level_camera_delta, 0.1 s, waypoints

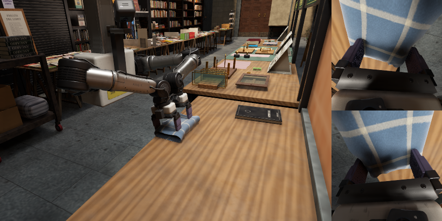R -5 435 819, 18 98 -9, 86 -21 -47, 94. L 56 434 932, 18 98 -9, -86 20 47, 92. Camera 472, -1 40 92, 100 3 0

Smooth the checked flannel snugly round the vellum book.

R504498498501500501500 L504498498501500501500
